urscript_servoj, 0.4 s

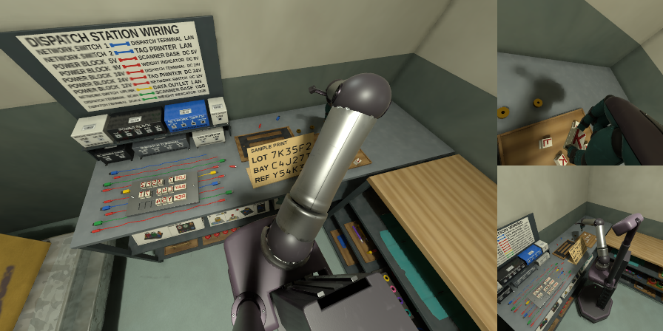R joints 48 43 8 74 -33 30 33, 529 -475 209, -6 -6 -100, 58 -82 2, 11, tips 15 29 124, 15 66 125, 7 44 65, -10 41 57, -22 41 52. Torso joints 758. Base. Camera 10 129 773, 54 -18 -83, -32 -95 0
servoj([0.8410, 0.7493, 0.1417, 1.2849, -0.5682, 0.5262, 0.5721])
rq_move(225)
set_thumb([0.015, 0.029, 0.124])
set_index([0.015, 0.066, 0.125])
set_middle([0.007, 0.044, 0.065])
set_ring([-0.010, 0.041, 0.057])
set_little([-0.022, 0.041, 0.052])
set_torso([0.758])
set_base([0.000, 0.000, 0.0000])

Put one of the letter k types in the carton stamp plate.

servoj([1.0755, 0.5058, 0.5042, 1.5376, -0.4156, 0.4961, 0.0835])
rq_move(255)
set_thumb([0.016, 0.046, 0.119])
set_index([0.017, 0.051, 0.120])
set_middle([0.007, 0.046, 0.062])
set_ring([-0.010, 0.043, 0.056])
set_little([-0.022, 0.042, 0.050])
